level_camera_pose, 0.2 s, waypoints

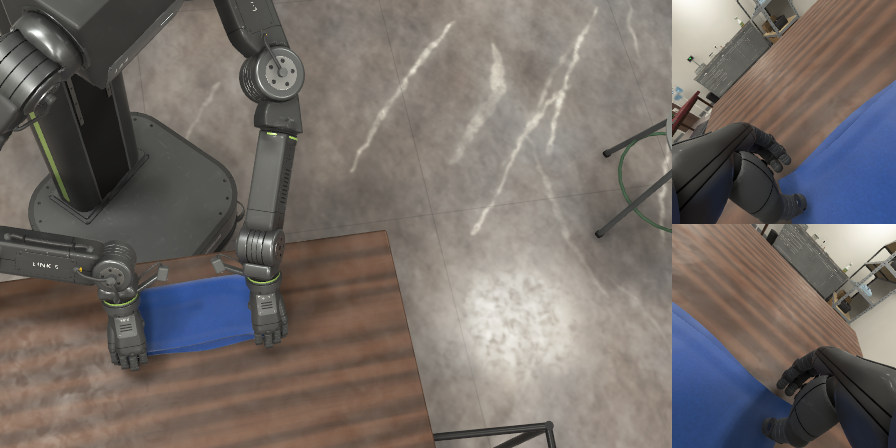R -173 1573 393, 0 100 0, 20 0 -98, 34, tips 12 16 104, 17 63 106, 4 63 105, -11 62 103, -23 64 92. L 45 1573 438, 0 100 0, -20 0 98, 34, tips 13 -16 104, 18 -63 105, 3 -63 105, -10 -62 102, -23 -64 92. Camera 1597, 11 92 38, 99 -12 0
R457893348500600500520500402034t500500500i500500500m500500500r500500500l500500500 L511893360500600500480500598034t500500500i500500500m500500500r500500500l500500500

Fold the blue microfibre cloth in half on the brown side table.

R457893348500600500520500402035t500499500r500501500l500501500 L511893359r500499500l500499500
